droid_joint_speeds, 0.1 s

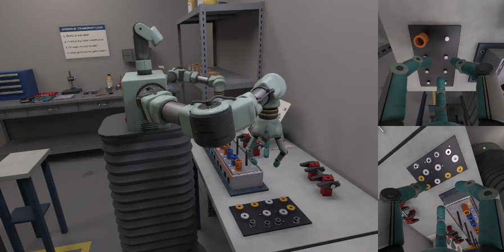R joints 103 75 -94 118 -123 117 64, 390 -394 235, 0 0 -100, -50 87 0, 59, tips 0 -38 146, 32 19 146, -32 19 146. L joints 90 63 -100 100 -121 96 -52, 469 386 124, 0 0 -100, 50 -87 0, 41, tips 0 28 146, 25 -14 146, -25 -14 146. Torso joints 453. Base. Camera 34 -1056 625, 15 93 -34, 98 -18 -6

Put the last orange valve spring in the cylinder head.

[0.00, 0.00, 0.00, 0.00, 0.00, 0.00, 0.00, 0.58, 0.000, 0.000, 0.000, 0.000, 0.000, 0.000, 0.000, 0.000, 0.000, -0.17, -0.09, 0.01, -0.64, 0.14, -0.21, -0.46, 0.71, 0.000, 0.000, 0.000, 0.000, 0.000, 0.000, 0.000, 0.000, 0.000, 0.000, 0.000, 0.000, 0.00]
